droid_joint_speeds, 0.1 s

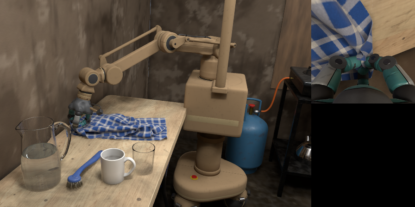R joints -50 82 111 0 72 5, 572 643 43, 20 23 -95, 67 67 31, 6, tips 0 -15 115, 12 7 114, -10 6 113. Torso joints 64. Camera -14 1713 592, 20 -91 -35, -97 -23 4

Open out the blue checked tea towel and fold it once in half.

[0.00, 0.00, 0.00, 0.00, 0.00, 0.00, 0.72, 0.000, -0.082, 0.020, 0.101, 0.061, 0.030, -0.101, 0.060, 0.030, 0.000]
